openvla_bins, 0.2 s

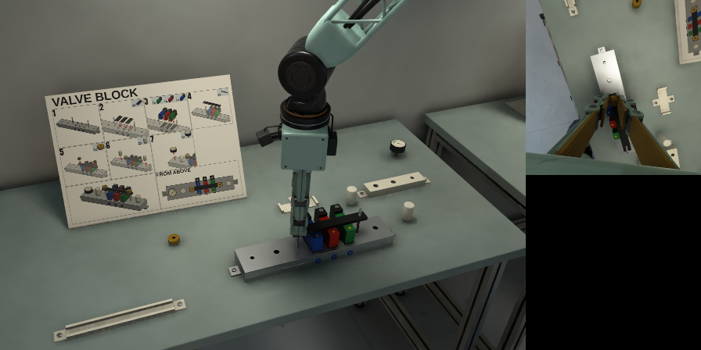R 73 92 1109, -1 81 58, 5 -58 81, 23. Camera 823, 1 -81 -58

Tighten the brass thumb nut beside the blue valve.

128 128 128 128 133 132 48
